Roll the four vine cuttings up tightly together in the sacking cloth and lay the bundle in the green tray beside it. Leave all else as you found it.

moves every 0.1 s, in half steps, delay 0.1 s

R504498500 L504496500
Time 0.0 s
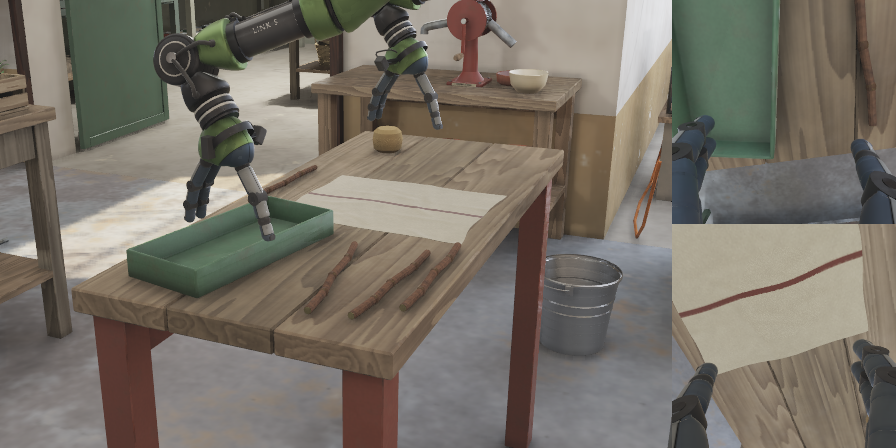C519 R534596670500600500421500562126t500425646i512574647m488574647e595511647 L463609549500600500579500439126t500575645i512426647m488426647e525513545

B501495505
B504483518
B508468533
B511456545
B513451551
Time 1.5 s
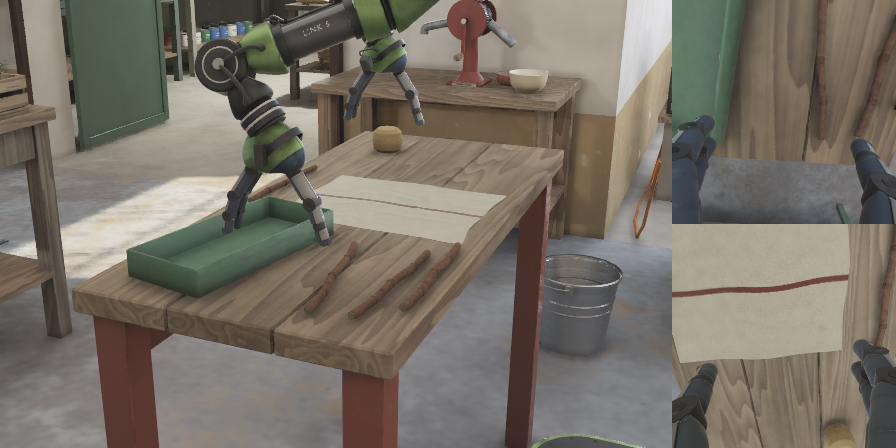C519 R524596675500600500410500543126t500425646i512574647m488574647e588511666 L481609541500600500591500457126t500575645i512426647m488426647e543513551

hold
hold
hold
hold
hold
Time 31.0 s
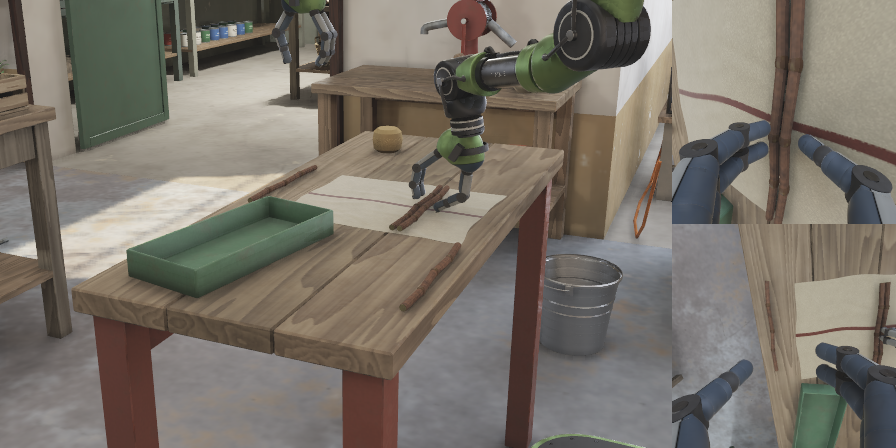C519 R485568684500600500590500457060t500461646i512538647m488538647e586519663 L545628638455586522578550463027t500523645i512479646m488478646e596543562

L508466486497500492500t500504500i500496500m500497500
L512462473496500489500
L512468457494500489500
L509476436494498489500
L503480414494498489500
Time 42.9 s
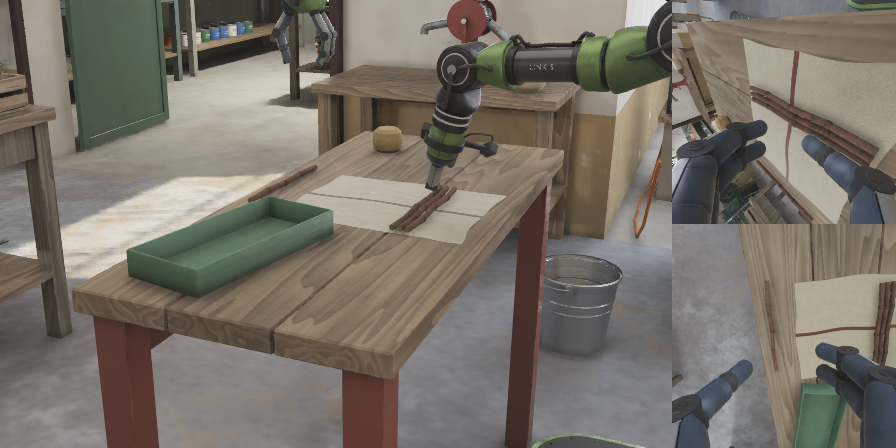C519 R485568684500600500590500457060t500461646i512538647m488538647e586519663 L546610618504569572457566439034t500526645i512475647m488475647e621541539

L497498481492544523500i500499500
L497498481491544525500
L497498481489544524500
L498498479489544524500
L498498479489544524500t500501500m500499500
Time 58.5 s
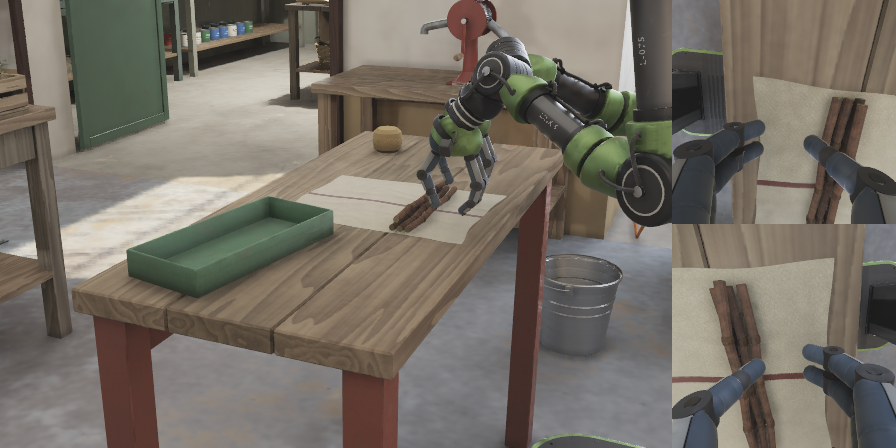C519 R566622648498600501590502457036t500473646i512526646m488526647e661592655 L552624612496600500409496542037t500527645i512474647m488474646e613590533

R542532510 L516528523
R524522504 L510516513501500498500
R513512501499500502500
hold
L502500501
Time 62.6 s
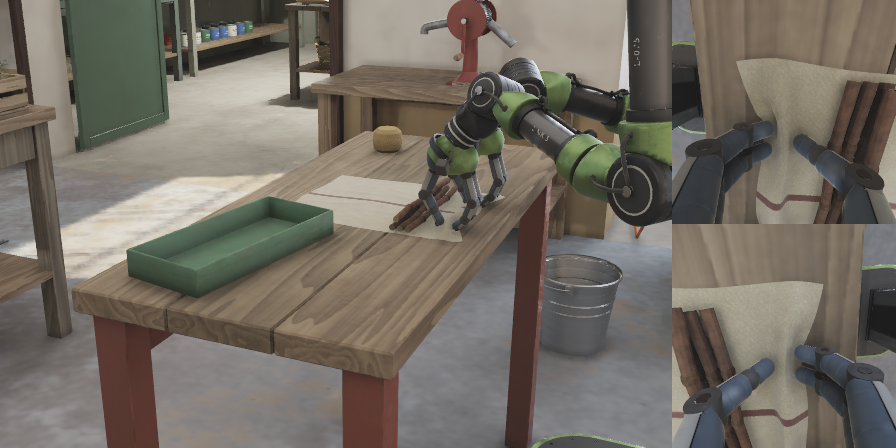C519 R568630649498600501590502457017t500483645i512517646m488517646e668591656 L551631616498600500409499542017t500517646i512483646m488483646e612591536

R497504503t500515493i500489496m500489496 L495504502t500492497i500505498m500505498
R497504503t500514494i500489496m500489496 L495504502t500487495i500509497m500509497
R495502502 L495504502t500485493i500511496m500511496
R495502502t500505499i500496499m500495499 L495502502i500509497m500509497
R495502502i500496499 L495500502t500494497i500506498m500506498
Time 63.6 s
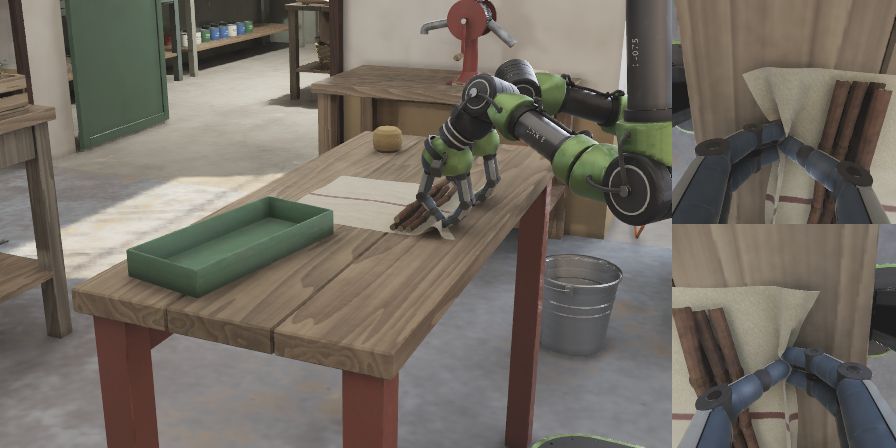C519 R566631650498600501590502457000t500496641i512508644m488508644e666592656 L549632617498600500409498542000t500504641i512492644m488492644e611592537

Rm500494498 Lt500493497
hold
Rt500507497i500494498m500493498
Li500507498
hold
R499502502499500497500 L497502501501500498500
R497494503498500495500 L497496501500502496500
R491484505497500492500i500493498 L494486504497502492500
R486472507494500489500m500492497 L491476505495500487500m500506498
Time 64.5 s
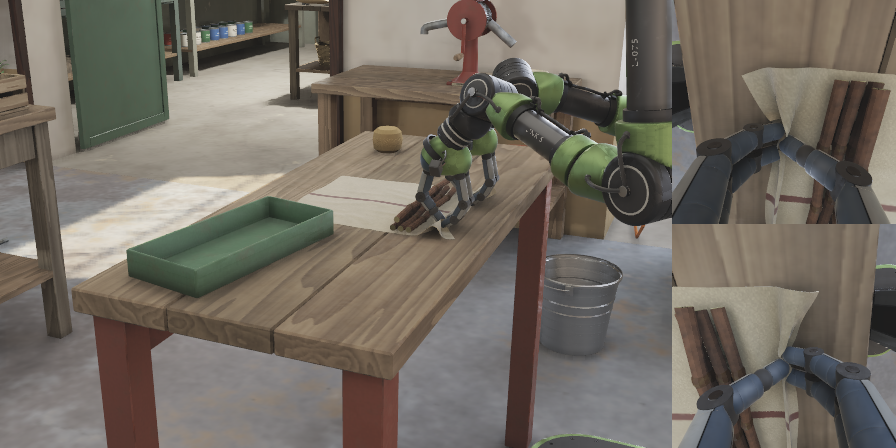C519 R565630650501600500590500457000t500496642i512508644m488508644e664592655 L548631617500600500410500543000t500504642i512492644m488492644e610592539

R481464509491500485500t500508497i500493497 L485466509492500483500
R475462513489500480500 L477462512490500478500m500506498
R469464515487500475500i500493497m500492497 L469464517488500473500t500492497
R463468519485500469500 L461468518485500469500m500506498
R458474521484500467500t500508496i500492497m500491497 L456474520484500467500m500507498
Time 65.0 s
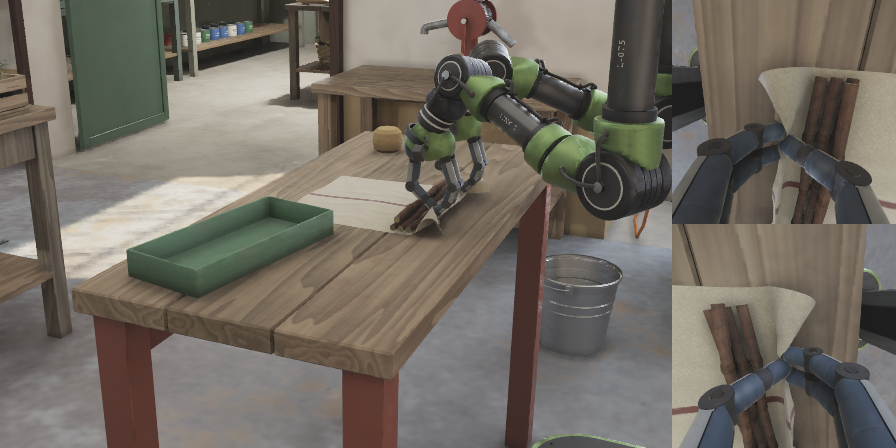C519 R560623653515599493589483458000t500496642i512508645m488508645e649593653 L544625620516598493411518542000t500504642i512492645m488492644e602593552

R455480522485500465500t500509496 L455482522484500467500t500492496i500508497
R455486524485500465500 L453488523484500467500
R453492523483500464500m500491496 L453494523484500467500t500491496m500508497
R455498524484500467500i500491496 L453500523484500467500
R455502522485500469500 L456504520485500469500
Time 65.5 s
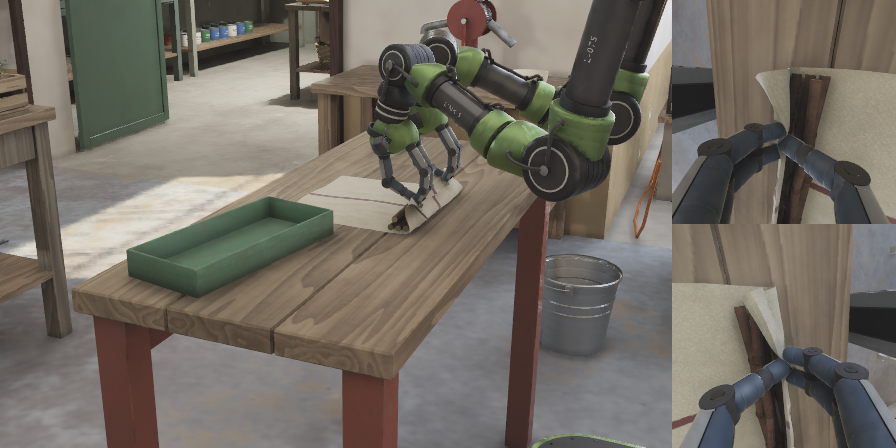C519 R551621657539590482581457461000t500496643i512507645m488507645e625590654 L535623624539590482418543538000t500504642i512492645m488492645e585591569

R461504520487500475500 L462506516487500475500i500509497
R469506517490500478500 L470504513489500480500
R478504510491500485500 L479504508493500486500
R489502506
R497500503499500497500 Lt500490495i500509496
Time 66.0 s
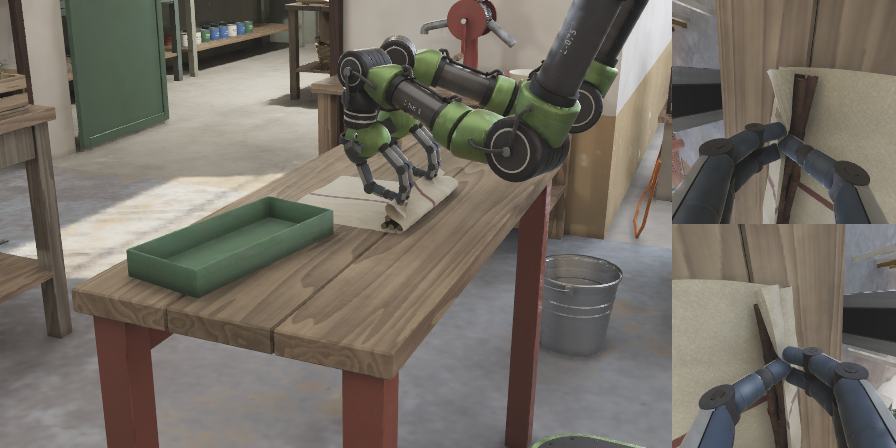C519 R545622660552582476574442465000t500496643i512507645m488507645e612586657 L529624626552582476426557535000t500504643i512492645m488492645e575587576

L500498500
hold
hold
hold
hold
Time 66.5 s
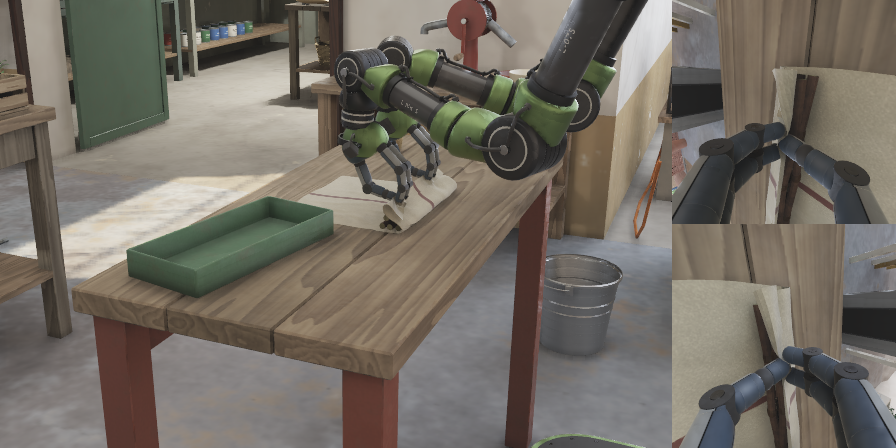C519 R545622660553582476574442465000t500496643i512507645m488507645e612586657 L528623626552582476426557535000t500504643i512492645m488492645e575586577

hold
R497500501497500497500 L497500501497500497500
R492504503497500492500 L492502503495500491500
R483508508493500486500 L483504508491500485500
R480514511491500481500 L478508510489500480500
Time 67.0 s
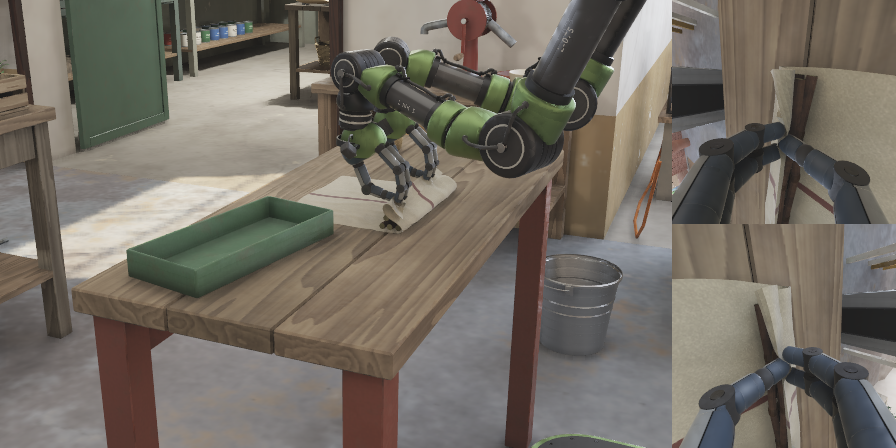C519 R543622661556579475571439466000t500496643i512507645m488507645e609585658 L527624627555579474428561534000t500504643i512492645m488492645e572585579

R476518514490500478500 L475514511488500477500
R477522512490500478500 L475516511490500478500
R481520509490500483500 L481516509493500482500
R486514507493500486500 L489514506493500486500
L495510502m500509496
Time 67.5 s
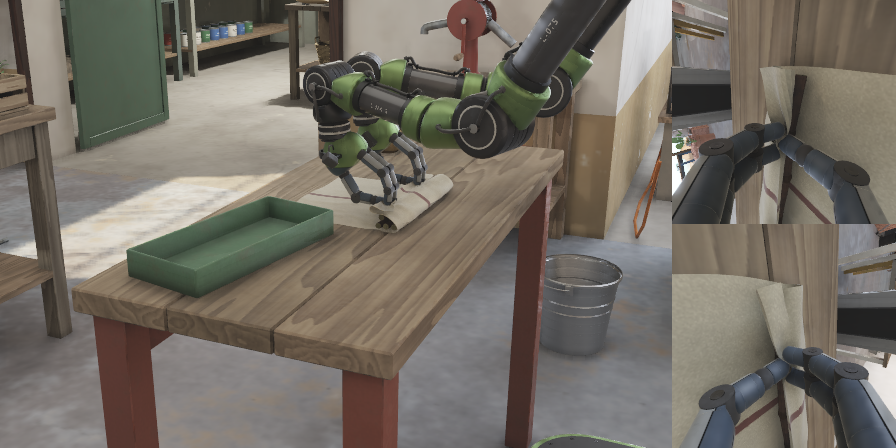C519 R539626663566568470562427471000t500496643i512507645m488507645e598579661 L523626629566568469438573529000t500504643i512492645m488492645e563579585

hold
hold
hold
hold
hold
R499496502t500508496i500493497m500492497 L500496500t500493496i500508497m500507497
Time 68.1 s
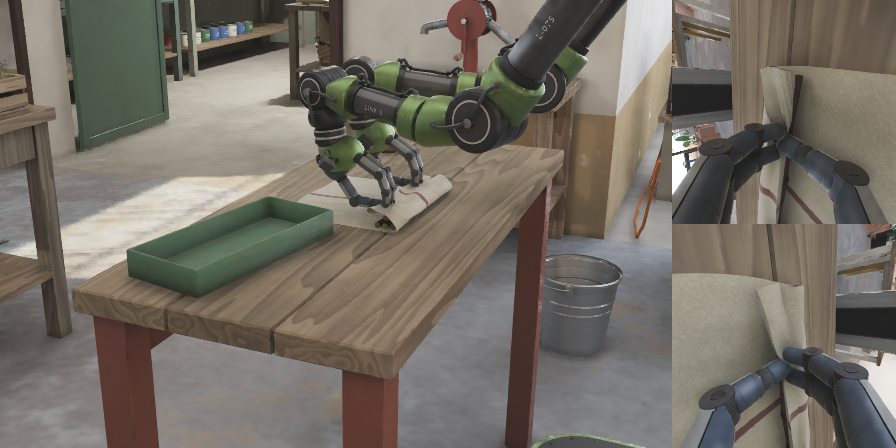C519 R538626663567567469561426471000t500496643i512507645m488507645e597578661 L523627629567567468439574528000t500504642i512492645m488492645e562578586

R497492503t500500499i500498499m500498499 L497492501501500503500t500500499i500503499m500502499
R494488504500500504500t500485502i500511501m500511501 L494486504503500503500t500515502i500489501m500489501
R489484506504500506500t500489503i500506502m500506502 L489484504504500506500t500511503i500494501m500493501
R486484507503500508500t500482503i500514502m500514502 L486482507505500509500t500518503i500485502m500485502
R483484508505500509500t500493502i500505501m500505501 L483484510505500509500t500507502i500494501m500495501
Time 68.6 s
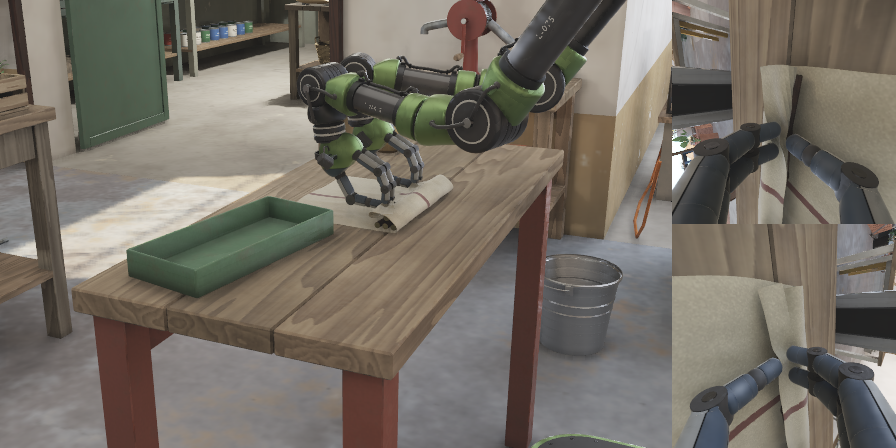C519 R537625664566569470562427470011t500486645i512514646m488514647e596577661 L521626630566569469438573529012t500515645i512486646m488485646e562578586

R481486509504500511500t500489500i500512500m500512500 L483484510504500511500t500512500i500488500m500489500
R481486509506500511500t500498500i500503500m500503500 L480486511506500511500t500503500i500497500m500497500
R481486509507500514500t500491500i500510500m500510500 L481486509507500514500t500510500i500490500m500489500
R483486510507500514500t500497500i500503500m500503500 L481486509507500514500t500503500i500496500m500496500
R486490507505500513500t500489500i500511500m500511500 L484488506505500513500t500511500i500489500m500489500
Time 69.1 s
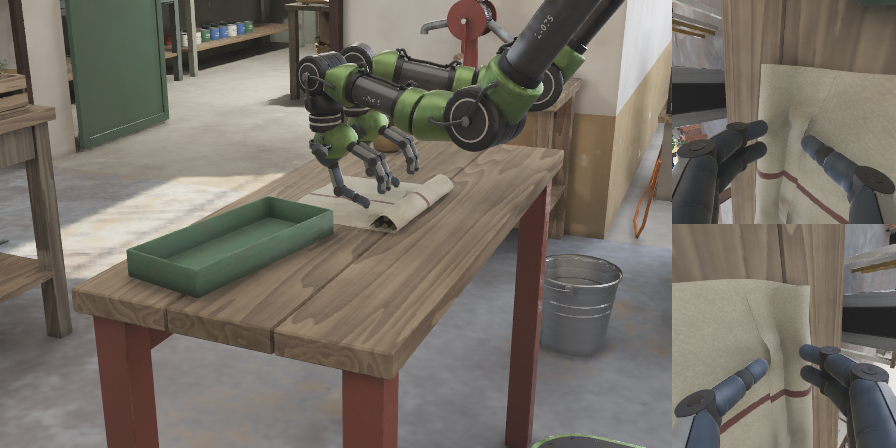C519 R532622666560576473568435468037t500472646i512526647m488526647e596577661 L516623632559576472432565532039t500529646i512472647m488472647e561578586

R489492504504500511500t500491500i500510500m500510500 L489490506504500511500m500492500
L494494504i500493500
R497496501
hold
L500498500
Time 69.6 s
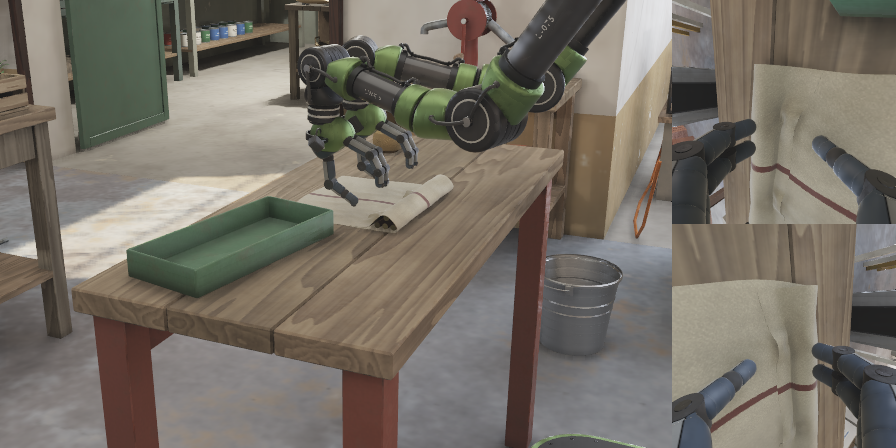C519 R530621667556579474571438467055t500464646i512536647m488536647e596577661 L515622633556579474429562533055t500537646i512465647m488465647e562578586

hold
hold
R509498495504500506500 L509496495502500505500
R517494492506500511500 L517494492506500511500
R528492486509500519500 L528492486509500519500
R534490482513500525500t500498500i500501500 L536492483513500525500t500501500i500499500m500499500
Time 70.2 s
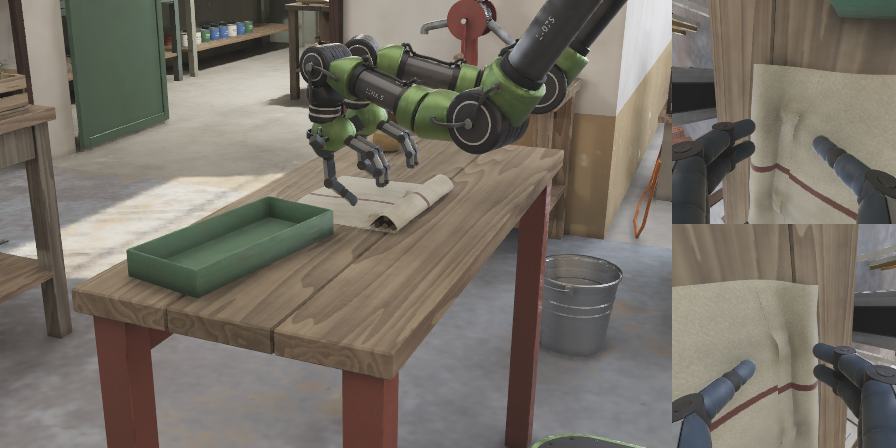C519 R531621666553581476573442465055t500464646i512536647m488536647e601580660 L515621633553581475426558534055t500537646i512464647m488465647e565580584

R540490478515500531500 L542492479515500531500
R543492477518500534500 L543494477518500534500
R545496478517500536500 L542496479517500536500m500499500
R542500479517500536500 L544498480517500536500
R541504481516500538500 L541504481519500537500
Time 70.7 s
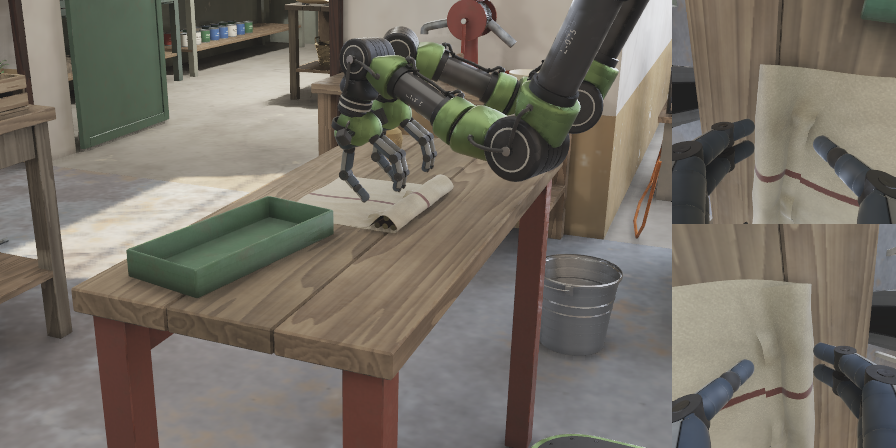C519 R539620662533593485584464460057t500462646i512537647m488536647e619589655 L523621629533593485415536539057t500537646i512464647m488464646e581589572

R541508481518500539500 L539510482519500537500
R535514485519500537500 L533514484519500537500
R528520486518500534500t500501500i500499500 L530518487517500536500
R519528491513500530500 L522528490513500530500
R513536495511500525500m500499500 L514536493512500523500t500499500i500501500m500501500
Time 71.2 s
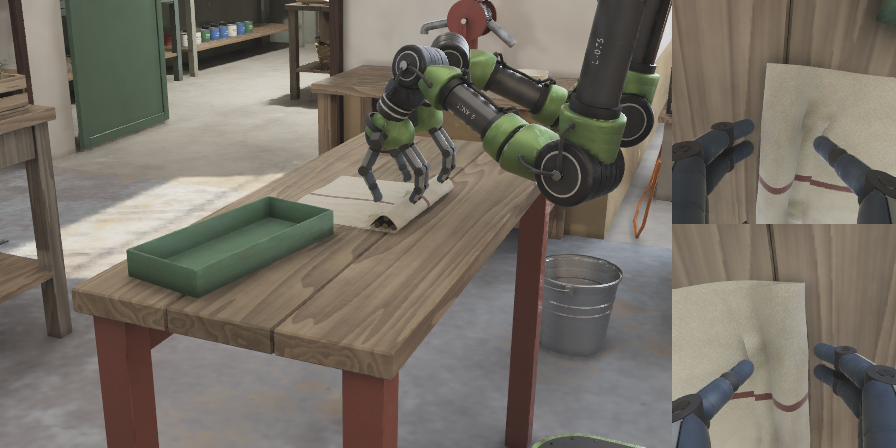C519 R545623659507600497590492457057t500462646i512536647m488536647e640593653 L529623626507600497410508542057t500537646i512464647m488464646e597593558

R508538497t500504499i500497499m500496499 L508538497507500514500t500496500i500503500m500503500
R505532498t500501500i500499500m500499500 L505532498505500509500t500499500i500501500m500501500
R503522499 L504520500
Rm500501500
hold
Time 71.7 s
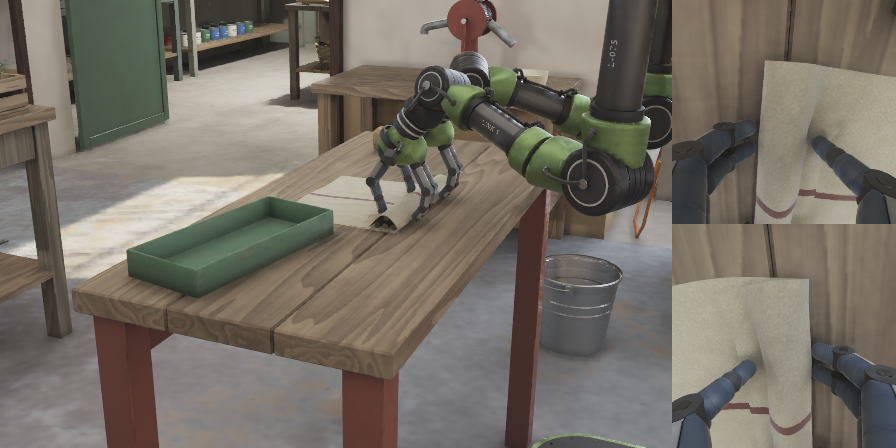C519 R546629659499600501590501457054t500464646i512535647m488535647e646593653 L530630626499600501409498542054t500536646i512465647m488465646e601593553

hold
hold
Rt500502500i500498500m500498500 L501500498498500499500t500498500i500501500m500501500
Rt500506499i500496499m500496499 Lt500495499i500504499m500504499
R502500501t500509498i500493499m500493499 L500500500499500497500t500495500i500505500m500505500
R502500501499500497500t500508498i500493499m500493499 L500500500499500497500t500496500i500505500m500505500
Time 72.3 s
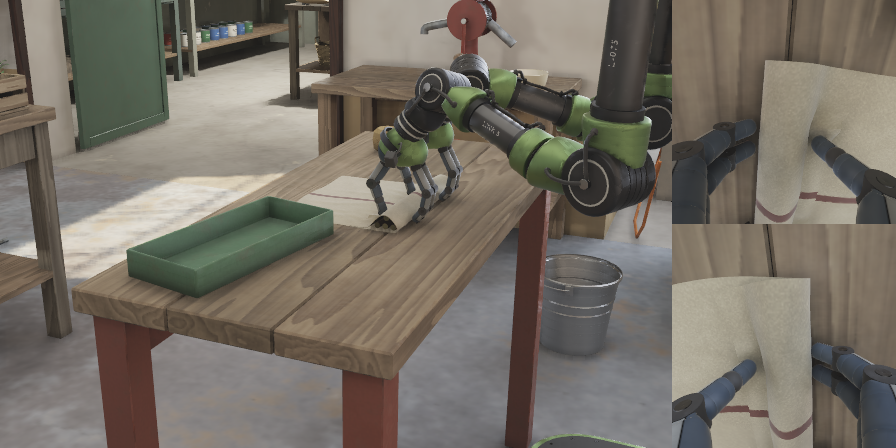C519 R546630659499600501590501457046t500469645i512532646m488532646e647593653 L530630626499600500409499542048t500533645i512468646m488468646e601593553

Rt500507499i500494499m500493499 Lt500497500i500502500m500502500
Rt500506499i500494499m500494499 Lt500499500i500501500m500501500
Lt500497500i500502500m500502500
R502500501t500504500i500497500m500496500 Lt500494498i500505499m500505499
Rt500503500 Lt500492498i500506499m500506499
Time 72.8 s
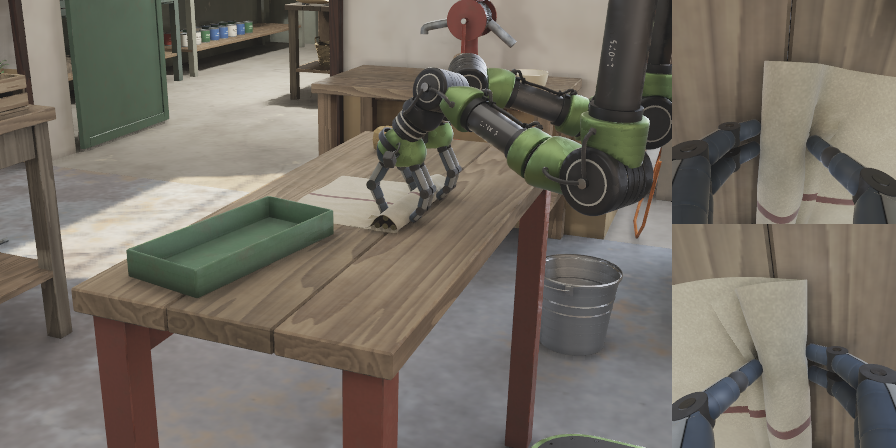C519 R546630659500600500590500457040t500471644i512528646m488529646e646593653 L530630626500600500409500542042t500530645i512470646m488470646e600593554

hold
R500502500t500504500i500497500m500496500 L500500500t500496500i500504500m500503500
hold
Rm500495499
Rt500505499i500496499 L500500500t500495499m500504499
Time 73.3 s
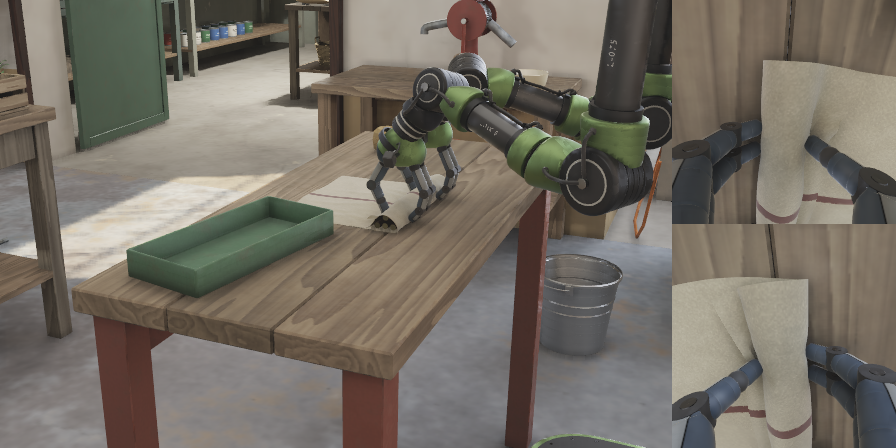C519 R546629659500600500590500457040t500472645i512529647m488529647e646593653 L530630626500600500409500542040t500528645i512471647m488471646e600593554

Li500505499
hold
hold
R500500500498500495500 L500498500498500495500
R500498500494500489500 L500496500494500489500
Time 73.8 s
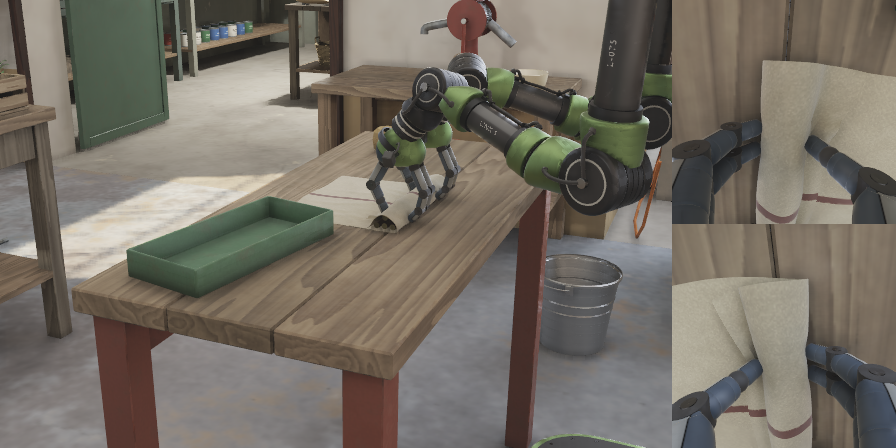C519 R546629659500600500590500457040t500471645i512528646m488529646e645593653 L530630626500600500409500542040t500528645i512471647m488471646e600593554

R500496500491500481500 L498494499491500481500
R497494501489500475500 L497494501489500475500
R497494503486500472500 L497494501486500472500
R497494503485500469500 L497492501485500469500
R497492503484500467500 L496492500483500469500m500504500
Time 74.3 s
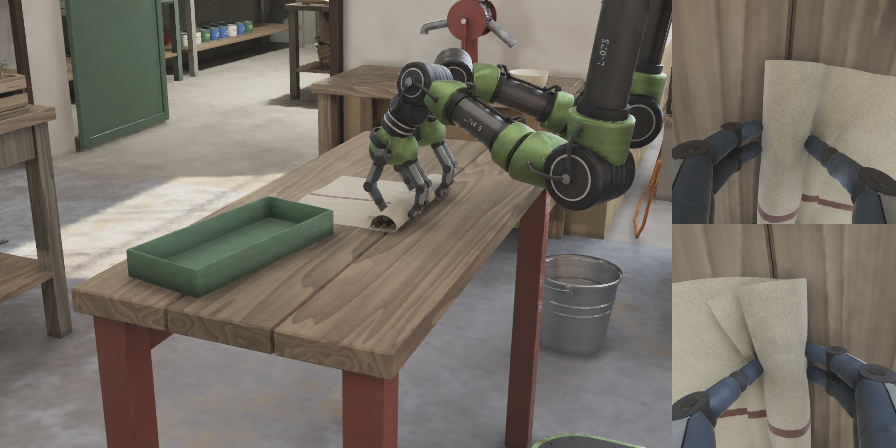C519 R545628660517598492589482458038t500472645i512527646m488528646e635592653 L529629626517598492411519541038t500528645i512472647m488472646e593593562

R495492502484500467500i500496500 L495492502484500467500
R495492502484500467500 L493492501484500467500t500496499
R495492502484500467500m500496500 L495492502484500467500t500496499i500504499m500503499
R495492502484500467500t500504500i500497500 L495492502484500467500
R494492504484500467500m500496500 L494492504484500467500t500496500m500503500
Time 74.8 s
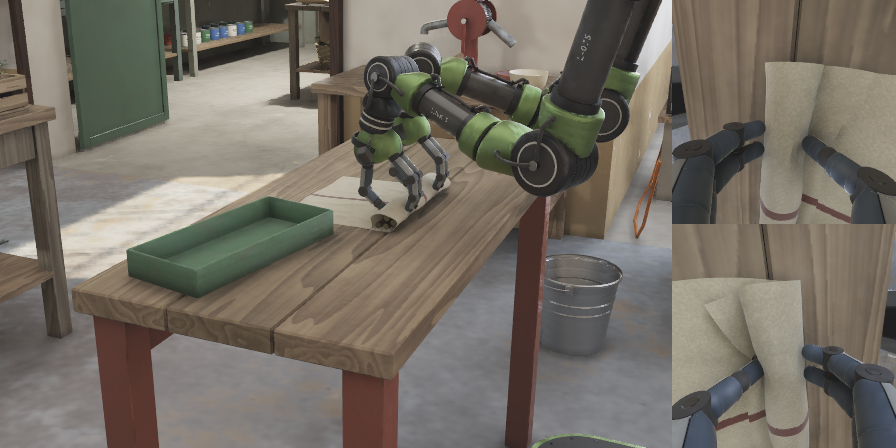C519 R544627660540590482581457461032t500475644i512524646m488525646e620589655 L529628626539590481418544538032t500524644i512475646m488475646e582589572

R494492504484500467500t500504500i500497500 L492490503484500467500i500503500
R494492504484500467500t500504499i500496499m500495499 L492490503486500468500t500497500i500503500m500503500
R494490504485500469500t500505499i500495499m500495499 L492492503485500469500t500495499i500504499m500504499
R503498499502500501500t500505499i500495499m500495499 L503498499502500501500t500502502i500500501m500501501
R505502498506500511500 Lt500500501i500500501m500501501
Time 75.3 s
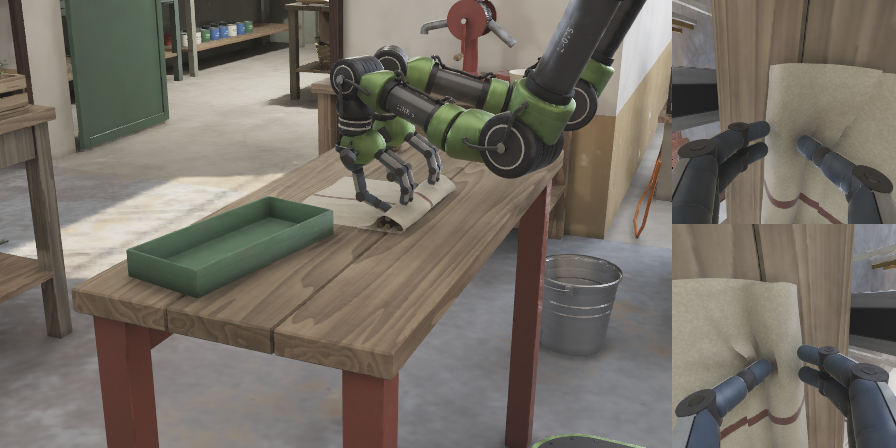C519 R543625661557578474570437467021t500481644i512519645m488519645e609585658 L528626627557578474429563533023t500519644i512479645m488479645e572585579

Rt500503500i500497500m500497500 L509500495507500514500t500497500i500503500m500503500
Rt500503500i500497500m500497500 Lt500493498i500506499m500506499
Ri500497500m500497500 Lt500493498
Rt500494502i500505501m500505501 Lt500505501i500497501m500497501
Rt500492502i500507501m500507501 Lm500495501
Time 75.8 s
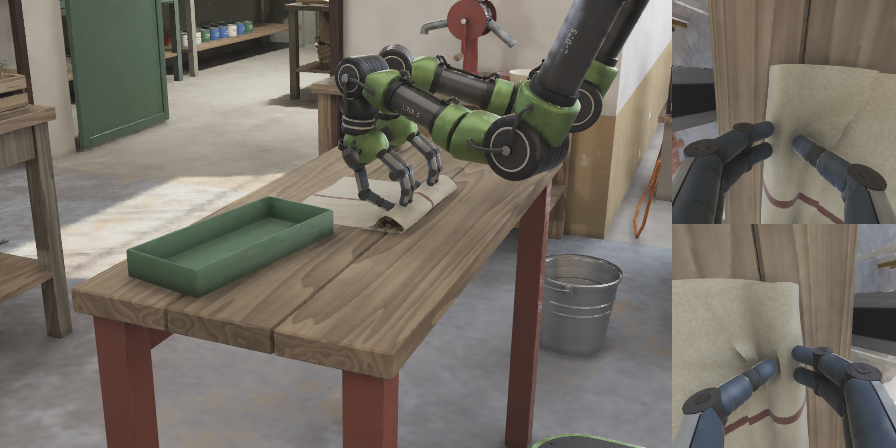C519 R544626660552582476574443465013t500485643i512515645m488515645e612586657 L528627627551582476425557535015t500515643i512483645m488483646e575587576

Rt500491502
Rt500496501m500503501 L503498499
R503496499
R503494499501500503500 L501498498501500503500
R503490499502500505500t500495500i500505501m500505500 L501496498500500504500t500505500i500495500m500495500
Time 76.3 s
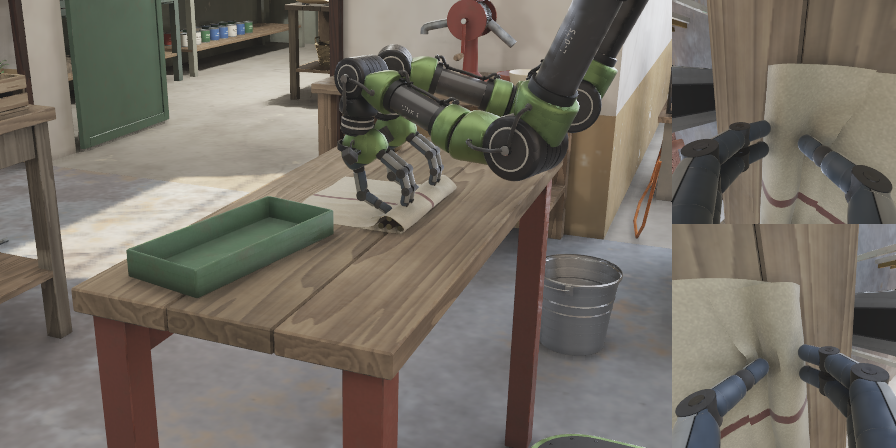C519 R544626661551582476574443465028t500476646i512522646m488522647e612586657 L528627627551583476425556535027t500522645i512479647m488478647e575587576

R504492500 Lt500506500i500494500
R504496500500500500500i500504500 L503496499500500500500
L503500499m500498500
Rm500501500
Ri500501500 Lm500499500
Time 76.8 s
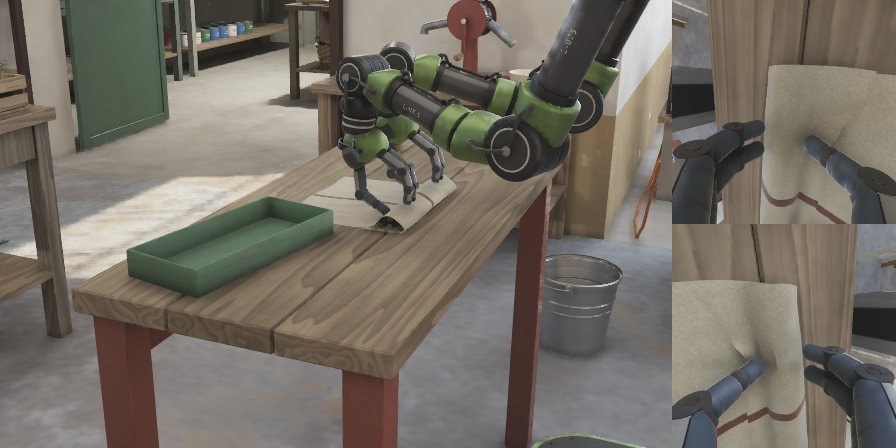C519 R544625661551583477575444464038t500472646i512527646m488527647e613587657 L528626626551583476425556535038t500528645i512473647m488474647e576587576

R503500499 L503500499
R503500499
hold
hold
hold
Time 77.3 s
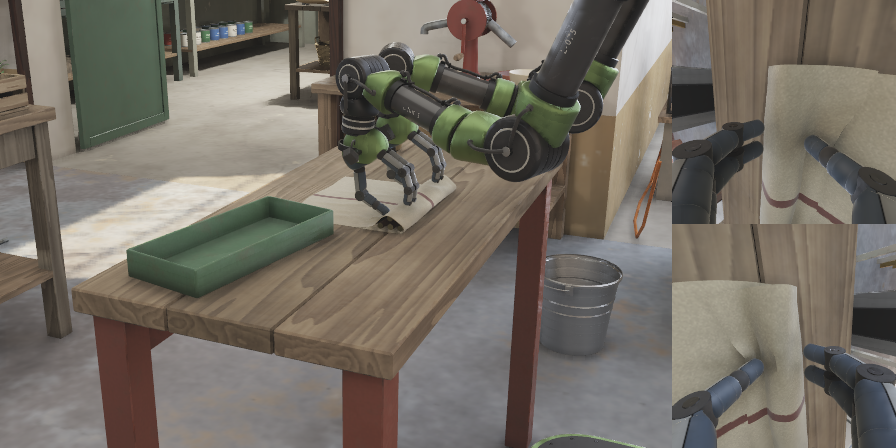C519 R544625661551583477575444464038t500472646i512527647m488527647e613587657 L528627626551583476425556535038t500528645i512473647m488473647e576587576

hold
hold
hold
R503500499 L503500499
hold
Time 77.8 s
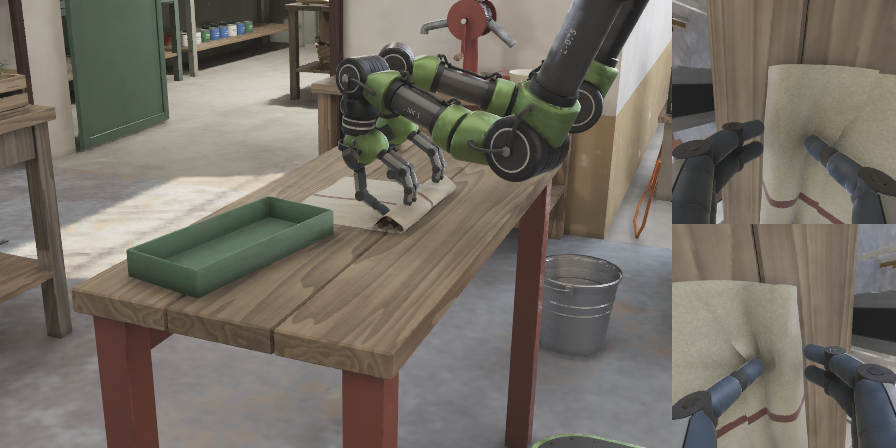C519 R544625661551583477575444464038t500472646i512527647m488527647e613587657 L528627626551583476425556535038t500528645i512473647m488473647e576587576

R503502499 L503502499
R500502500 L500502500
hold
R497500503 L497500503
R495500502 L495500502
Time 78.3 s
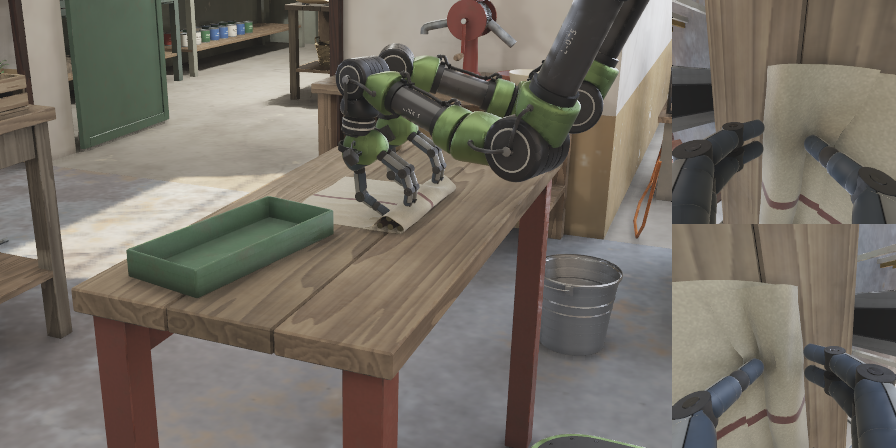C519 R544626661551583477575444465038t500472646i512527647m488527647e613586657 L528627627551583476425556535038t500528645i512473647m488473647e576587576

R495500502 L495500502
R495502502 L495502502
R495500502 L495502502
R494500504 L495502502
R494500504 L495500502
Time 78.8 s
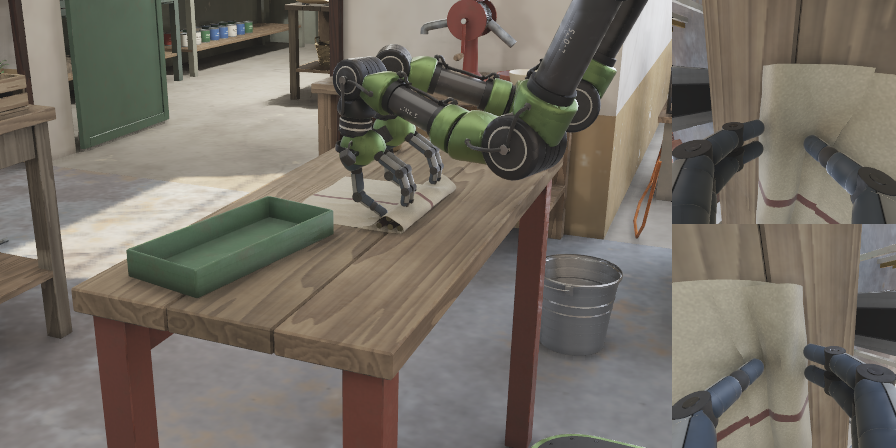C519 R543626661551583477575444465038t500472646i512527647m488527647e612586657 L527627627551583476425556535037t500527645i512473647m488473647e575586577

R494502504 L494500504
R495502502 L494502504t500502501
R495502502 L495504502
R495502502 L495504502t500503501
R495502502 L495502502
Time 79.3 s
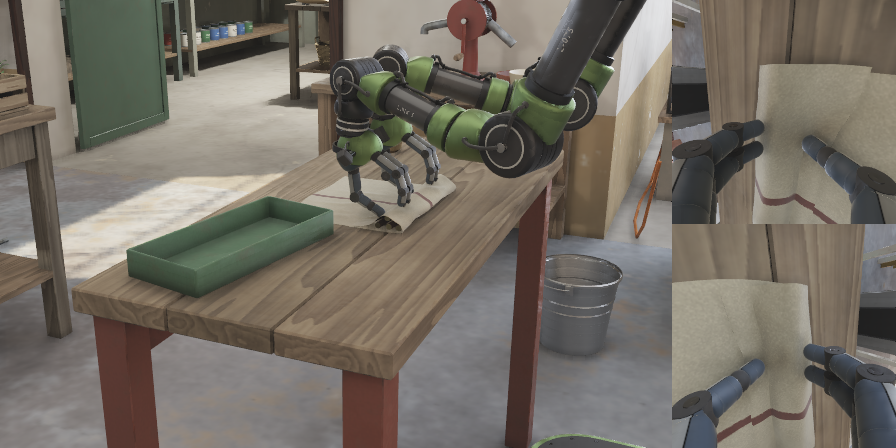C519 R541627662551583477575444464037t500473645i512527647m488527647e610585658 L525628628551583476425556535035t500525645i512473647m488473647e574586578

R495502502t500498500 L495502502t500506502
hold
Rt500497500 Lt500507502
Rt500496501
Lt500508501
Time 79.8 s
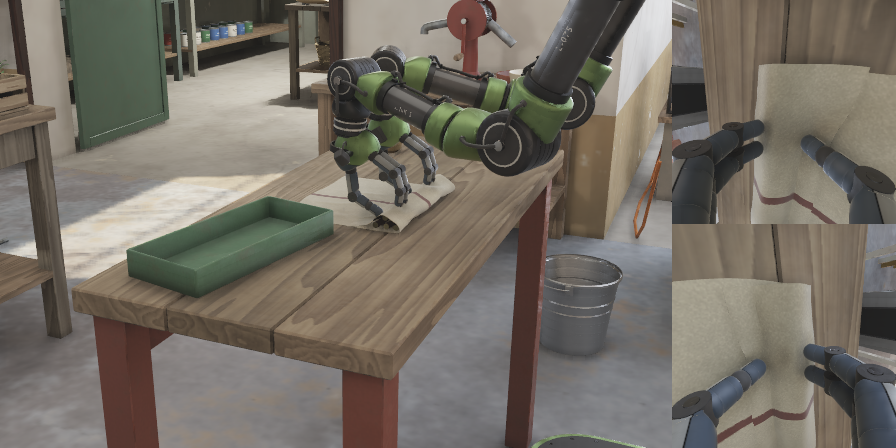C519 R540627662551583477575444464036t500474645i512527647m488527647e610585658 L524628628550583476425556535035t500525645i512473647m488473647e573585578

Rt500495501 Lt500509501
hold
R502500501499500502500t500494501i500501500m500501500 Lt500511501i500499500m500499500
R503494497502500505500t500493501 L503498497500500504500
R509490495504500511500t500490501i500504500m500504500 L507494494502502510500t500514501i500497500m500497500
R513490490509500519500t500489501i500505500m500505500 L515494491507502518500t500516501i500496500m500495500
R519492487512500527500t500491500 L521494487513500525500i500496500m500496500
